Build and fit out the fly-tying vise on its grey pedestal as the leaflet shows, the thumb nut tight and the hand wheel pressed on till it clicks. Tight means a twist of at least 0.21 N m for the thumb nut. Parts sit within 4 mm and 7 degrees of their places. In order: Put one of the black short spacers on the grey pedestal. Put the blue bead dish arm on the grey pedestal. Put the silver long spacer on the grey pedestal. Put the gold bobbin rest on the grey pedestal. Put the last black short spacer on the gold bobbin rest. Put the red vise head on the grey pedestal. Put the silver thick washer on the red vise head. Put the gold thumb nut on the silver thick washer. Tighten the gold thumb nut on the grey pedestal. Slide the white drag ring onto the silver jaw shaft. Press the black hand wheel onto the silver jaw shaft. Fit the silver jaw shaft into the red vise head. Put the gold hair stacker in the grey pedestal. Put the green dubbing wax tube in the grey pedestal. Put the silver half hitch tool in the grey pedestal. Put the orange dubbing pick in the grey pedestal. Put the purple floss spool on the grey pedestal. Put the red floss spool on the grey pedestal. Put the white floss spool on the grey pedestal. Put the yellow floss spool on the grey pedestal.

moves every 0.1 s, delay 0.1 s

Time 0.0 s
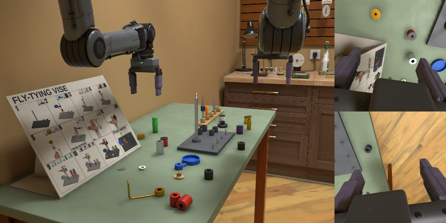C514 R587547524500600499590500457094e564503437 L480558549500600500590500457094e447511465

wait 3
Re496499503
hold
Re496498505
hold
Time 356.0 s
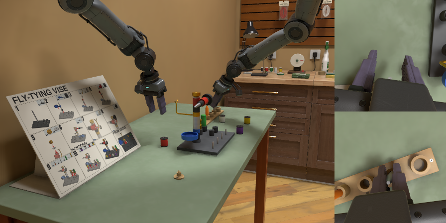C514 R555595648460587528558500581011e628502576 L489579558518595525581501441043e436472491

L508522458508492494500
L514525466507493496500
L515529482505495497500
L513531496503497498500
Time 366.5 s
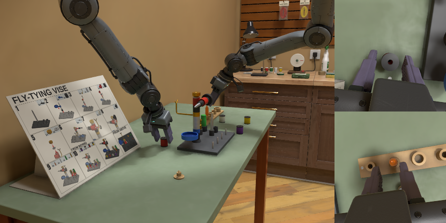C514 R548587620456587520542500591031e640507565 L496601542522588542589500454043e443483479

R496511502
R498506501
R499503501
R499501501
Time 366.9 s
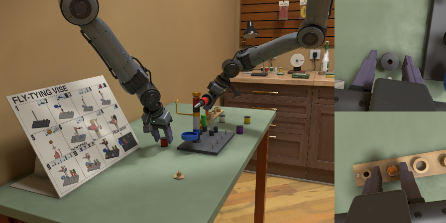C514 R545592622456587521542500591031e636507566 L496601542522588542589500454043e443482479

hold
hold
R499503501
R499505502
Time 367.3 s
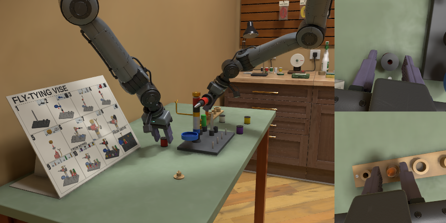C514 R545592622456587521542500591031e635507566 L496601542522588542589500454043e443482479

R498504501
R499503501
R499503501
R499502501
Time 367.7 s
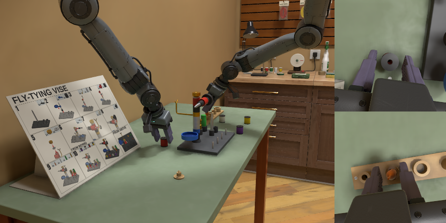C514 R544594623456587521543500591031e633507566 L496601542522588542589500454043e443482479

R499501501
hold
hold
hold
R501500500500501500494
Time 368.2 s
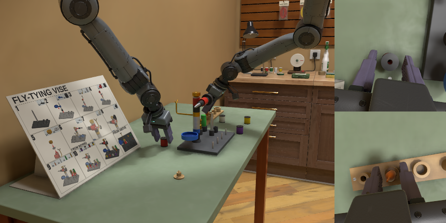C514 R544595623456587521542500591031e633507566 L496601542522588542589500454043e443482479

hold
R500500500500500500500
hold
R500500500500500500494
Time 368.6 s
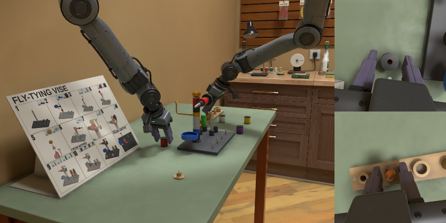C514 R544595623456587521543500590025e633507566 L496601542522588542589500454043e443482479

R500500500
R500500500500500500494
hold
R500500500500500500495
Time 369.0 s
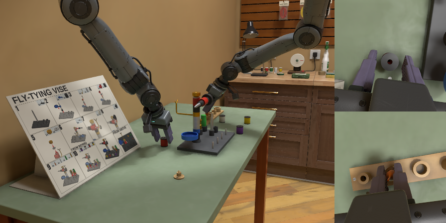C514 R544595623456587521543500590015e633507566 L496601542522588542589500454043e443482479

hold
R500500500500500500495
hold
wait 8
R500497500
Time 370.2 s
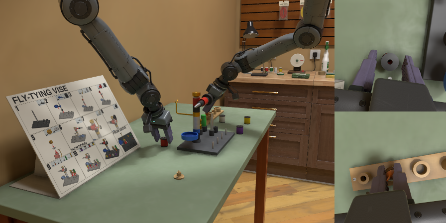C514 R544595623456587521543500590014e633507566 L496601542522588542589500454043e443482479

R500495499
R501493499
R501491500
R501488500
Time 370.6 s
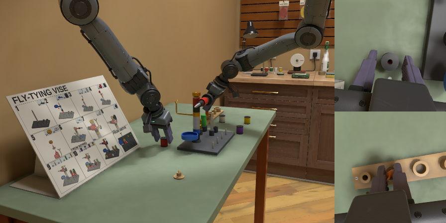C514 R544592623456587521543500590014e634507566 L496601542522588542589500454043e443482479

R500486500
R500483500
R500481497500499500500
R504484484500497500500
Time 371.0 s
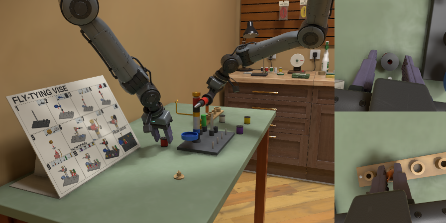C514 R544585623456587521543500590014e637507566 L496601542522588542589500454043e443482479

R508489470500495500500
R511494461500494500500
R511498459500493501500
R509501457500493500500
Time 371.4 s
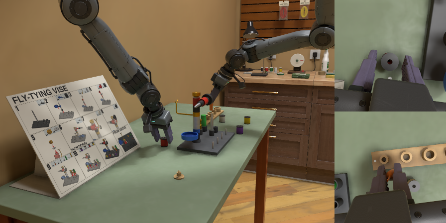C514 R548581609454587518536500593014e645508561 L496601542522588541589500454043e443482479

R507502455500493500500
R502500454500493500500e518499487
R498499453500492500500
R493498455500492500500
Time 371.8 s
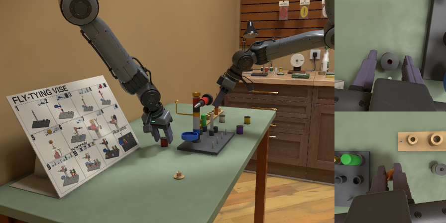C514 R551581589453587513525499597014e655508554 L496601542522588541589500454043e443483479

R490499457499492500500
R489502464499493500500
R491507473500495500500
R494511484
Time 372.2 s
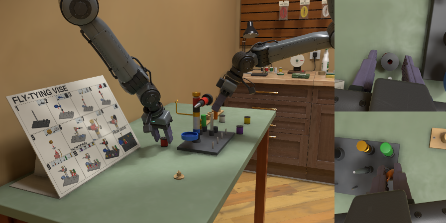C514 R547581572452587507514500599014e656509549 L496601542522588542589500454043e443483479

R498514495500499501500
R501511500
R501505500
R501503500
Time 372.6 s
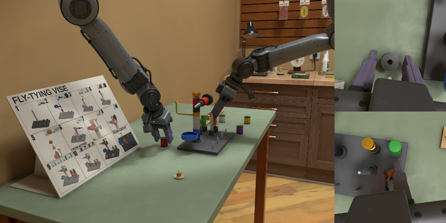C514 R546586569451587506513500599014e655510548 L496601542522588542589500454043e443483479

hold
hold
hold
R500500499
R500501499
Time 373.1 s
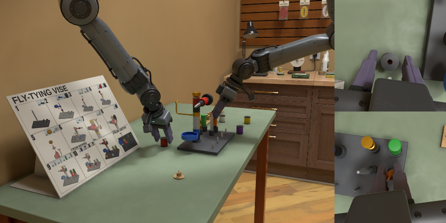C514 R546587569451587506513500599014e655510548 L496601542522588542589500454043e443483479

hold
R500501499
R500501499
R500502499
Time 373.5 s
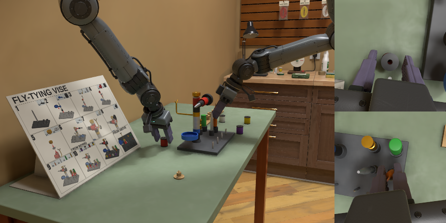C514 R546587569451587506513500599014e655510548 L496601542522588542589500454043e443483479

hold
R500501500
R500502500
R501503500
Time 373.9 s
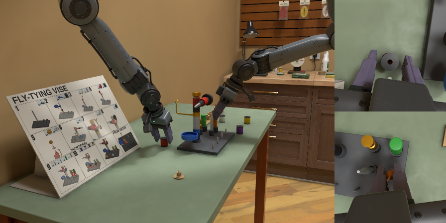C514 R546588569451587506513500599014e655510547 L496601542522588542589500454043e443483479

R501503500
R500505499
R500506499
R500505500
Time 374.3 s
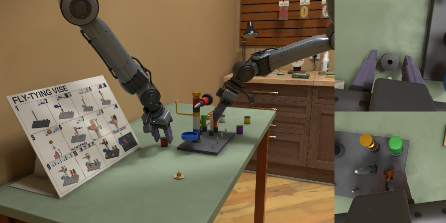C514 R546590569451587506513500599014e655510547 L496601542522588542589500454043e443483479

R500504500
R500505499
R500505499
R500503499
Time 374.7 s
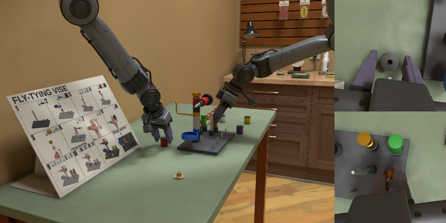C514 R546592569451587507513500599014e654510547 L496601542522588542589500454043e443483479

R500502500
R500502500
R500502500
R500502500
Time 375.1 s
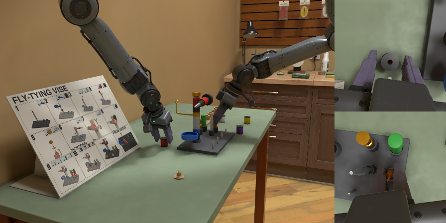C514 R546593569451587506513500599014e653510547 L496601542522588542589500454043e443483479

hold
R500501500
hold
hold
R500501500500500500516
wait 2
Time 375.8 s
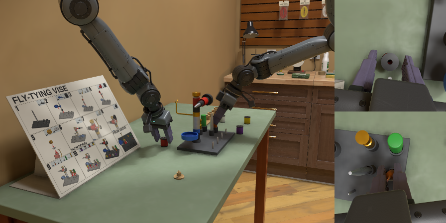C514 R546593569451587506513500599014e653510547 L496601542522588542589500454043e443483479

hold
hold
hold
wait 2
R507496499500500500512
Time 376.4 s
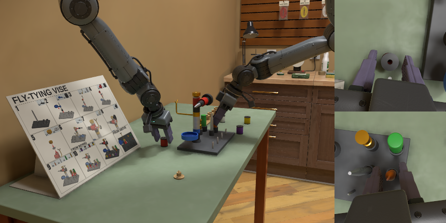C514 R546593569451587506513500599030e653510547 L496601542522588542589500454043e443483479

R516493497
R526491496500501499500
R532491497
R537497501500503499500
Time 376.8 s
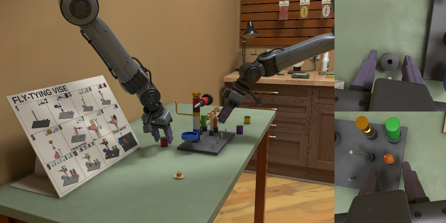C514 R555590568451587507514500599042e660508546 L496601542522588542589500454043e443483479

R539503506500506499500
R537507508499508499500
R534510508499508498500
R521515507500505498500
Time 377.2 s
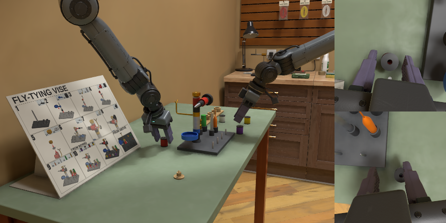C514 R571592570454588510523500597042e672502544 L496601542522588542589500454043e443483479

R508521505500503499500
R498519504
R496513503
R497508503
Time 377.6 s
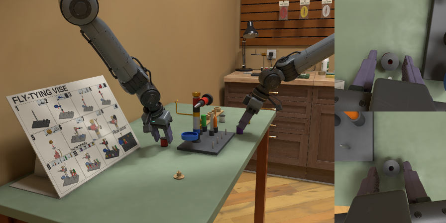C514 R574599573456589512527500596042e672503543 L496601542522588542589500454043e443483479

R497505501
R498503501
R499502501
hold
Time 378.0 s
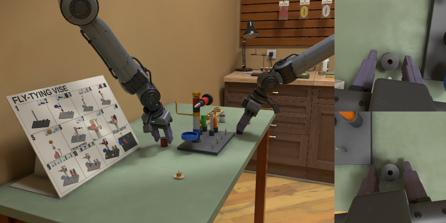C514 R573602573456589512527500596042e669504543 L496601542522588542589500454043e443483479

hold
R499501500
R498503501
R498503501
R498502500
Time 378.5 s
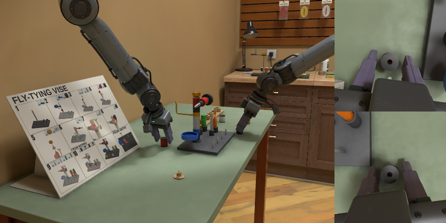C514 R573603574456589512527500596042e668504543 L496601542522588542589500454043e443483479

R499502500
R499502500
hold
hold
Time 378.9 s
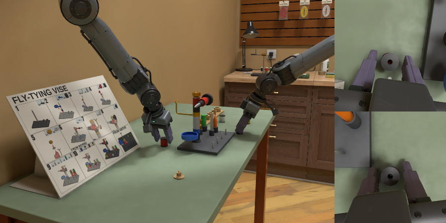C514 R572603574456589512527500596042e667505543 L496601542522588542589500454043e443483479

hold
R500500500500500500495
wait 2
R500500500500500500495
R500500500500500500495
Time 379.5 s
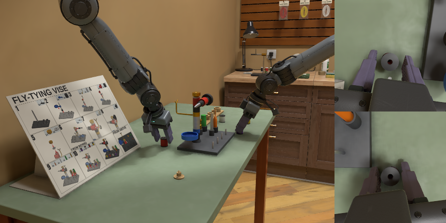C514 R572603574456589512527500596034e667505543 L496601542522588542589500454043e443483479

R500500500500500500495
R500500500500500500495
R500500500500500500495
R500500500500500500495
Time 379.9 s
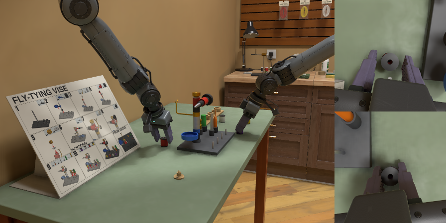C514 R572603574456589512527500596026e667505543 L496601542522588542589500454043e443483479

hold
R500500500500500500495
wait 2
R500491500
R500482500
R498474499
R493469495500502500500
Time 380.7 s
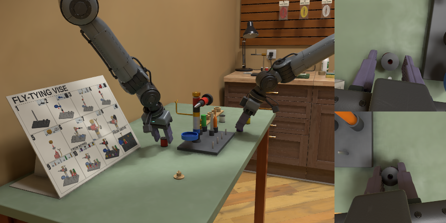C514 R572599574456589512527500596025e669504543 L496601542522588542589500454043e443483479

R485474487500504500500e502499496
R478483479500506500500
R473490477500507500500
R474494477500508500500
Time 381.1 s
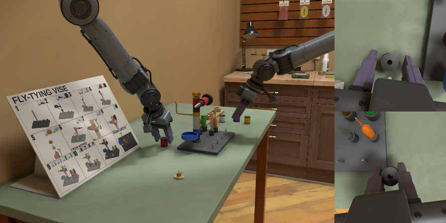C514 R566588568456589515532500595025e670504541 L496601542522588542589500454043e443482479

R478498481500507500500
R482501486500506500500
R490506492
R496510497
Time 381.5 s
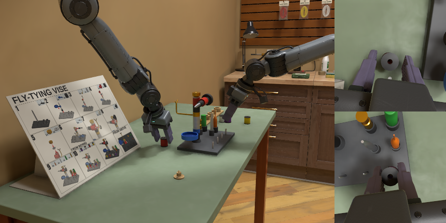C514 R556587560458589519542500591025e663508535 L496601542522588541589500454043e443482479

R500509500
R501506500
R500504500
hold
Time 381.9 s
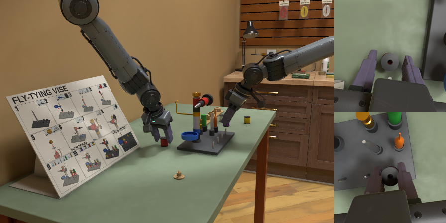C514 R556591559459589519543500590025e661509535 L496601542522588542589500454043e443482479

hold
hold
hold
R500501501
R500502501
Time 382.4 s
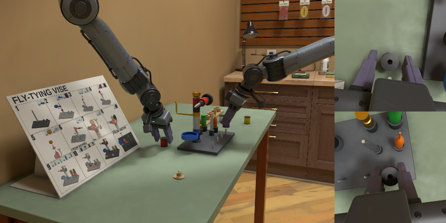C514 R556591559458589519543500590025e661509535 L496601542522588542589500454043e443482479

R500503501
R500503501
R500502501
R500502501
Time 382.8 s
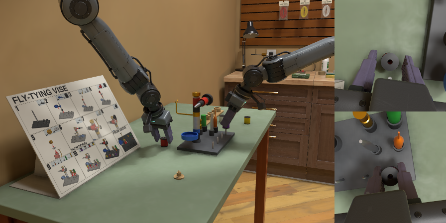C514 R555593559458589519543500590025e661509535 L496601542522588542589500454043e443482479

R501503501
hold
R501502500
R500503500
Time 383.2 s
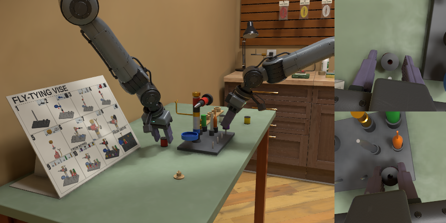C514 R556593560458589519543500590025e660510535 L496601542522588542589500454043e443482479

R499503500
R499504500
R500505500
R500505500
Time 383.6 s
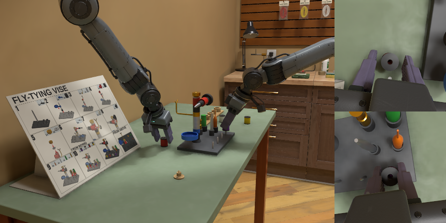C514 R555595560458589519543500590025e660510535 L496601542522588542589500454043e443482479

R500504500
R500504499
R500505499
R500505500
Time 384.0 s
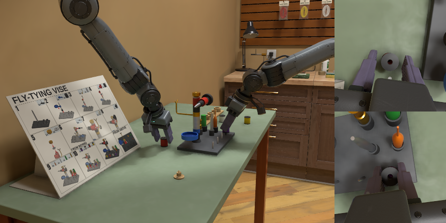C514 R556597559459589519543500590025e659510535 L496601542522588542589500454043e443482479

R500503500
R500502500
R500503500
hold
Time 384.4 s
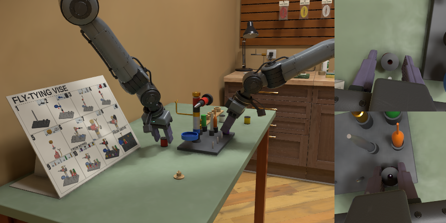C514 R556599560458589519543500590025e658510534 L496601542522588542589500454043e443482479

R499502500
hold
R500501499
R500501499
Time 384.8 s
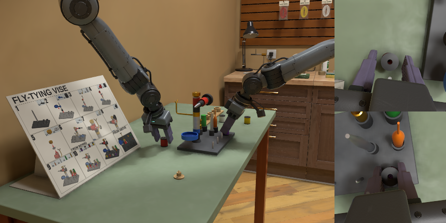C514 R555600560459589519543500590025e658511534 L496601542522588542589500454043e443482479

hold
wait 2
R500500500500500500517
hold
hold
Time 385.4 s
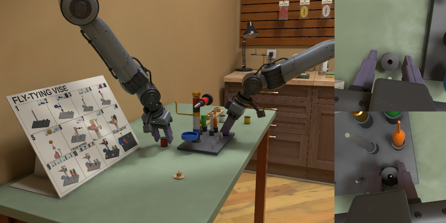C514 R555600559459589520543500590025e658511534 L496601542522588542589500454043e443482479

hold
hold
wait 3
R508495497
R517489495
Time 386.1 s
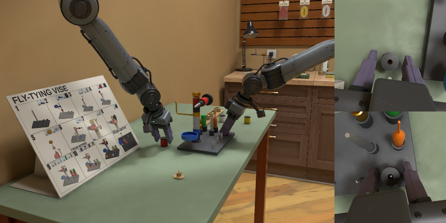C514 R555600559459589519543500590042e658511534 L496601542522588542589500454043e443482479

R524485500500501500500
R525483511500502500500e526487506
R519487527500502501500
R512493541501503501500
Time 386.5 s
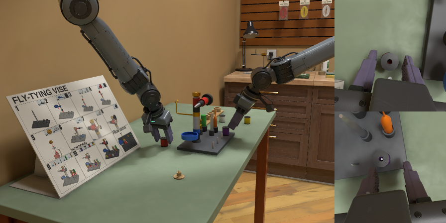C514 R565594560459589520544500590042e667506535 L496601542522588541589500454043e443483479

R507495546500503500500
R506496546500503500500
R506497548500504500500
R505499548500504500500
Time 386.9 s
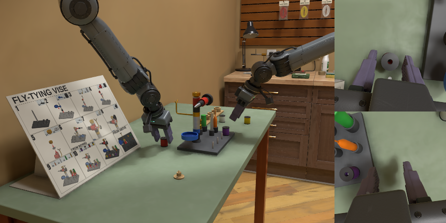C514 R568591579459588523548500588042e669505542 L496601542522588542589500454043e443483479

R501499548500504500500
R498500547500504500500
R494503545500505500500
R492506543500505500500
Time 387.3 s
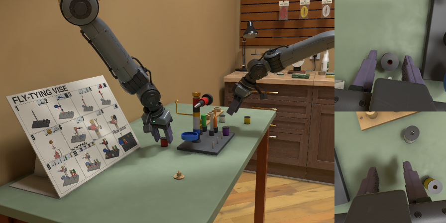C514 R569591601460588525553500585042e663506549 L496601542522588542589500454043e443483479

R489512533500503500500e475504519
R489518522500502500500
R491519512
R494515505
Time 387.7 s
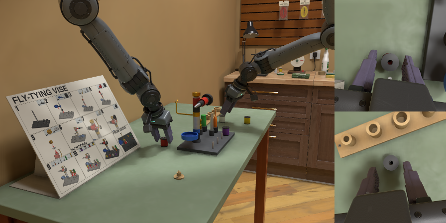C514 R564596616462588527558500582042e652508557 L496601542522588542589500454043e443483479

R497510502
R497505501
R498502501
R499501500
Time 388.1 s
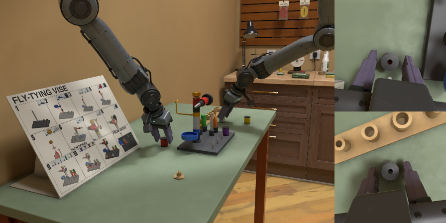C514 R562601617462588527558500581042e647509558 L496601542522588542589500454043e443483479

hold
hold
hold
L500501501
L500503501
